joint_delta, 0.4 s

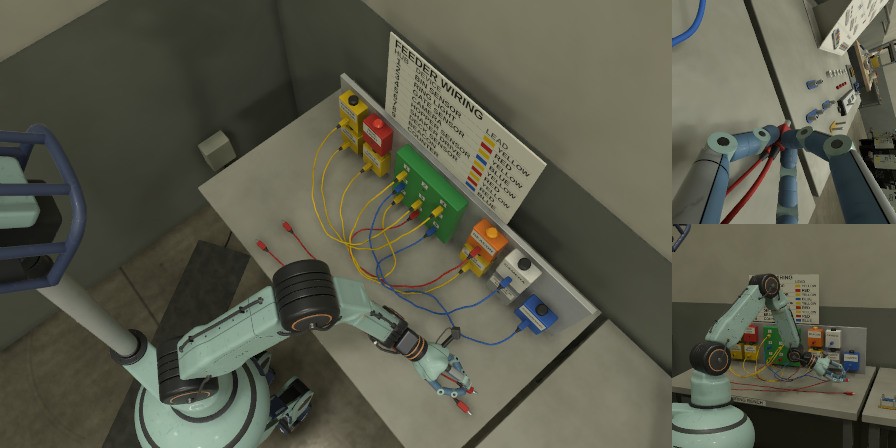R joints 37 38 117 56 -44 44, 347 -484 71, 10 -86 -50, -83 -35 44, 6, tips 0 -14 146, 5 3 142, -7 10 145. Torso joints 280. Base. Camera 96 -373 1343, 28 28 -92, 63 -78 -5

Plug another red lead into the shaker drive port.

R510473515442514522494t500513494i493496496m512487491
